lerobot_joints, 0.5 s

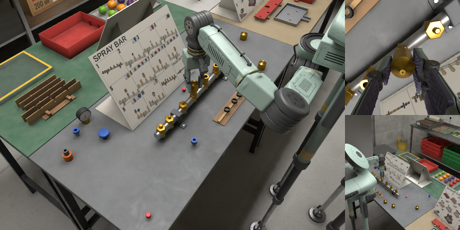R joints -96 104 70 116 -112 -101 16, 556 232 109, 0 0 -100, 64 77 0, 32. Torso joints 617. Base. Camera 177 935 830, 37 -55 -75, -83 -56 0
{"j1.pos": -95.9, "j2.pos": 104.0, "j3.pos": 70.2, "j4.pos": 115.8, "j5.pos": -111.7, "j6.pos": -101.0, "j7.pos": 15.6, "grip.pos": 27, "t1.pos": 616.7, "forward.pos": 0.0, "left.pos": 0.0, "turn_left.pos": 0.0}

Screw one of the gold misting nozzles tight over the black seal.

{"j1.pos": -96.4, "j2.pos": 104.5, "j3.pos": 70.2, "j4.pos": 116.1, "j5.pos": -111.8, "j6.pos": -100.4, "j7.pos": 76.6, "grip.pos": 20, "t1.pos": 615.9, "forward.pos": 0.0, "left.pos": 0.0, "turn_left.pos": 0.0}
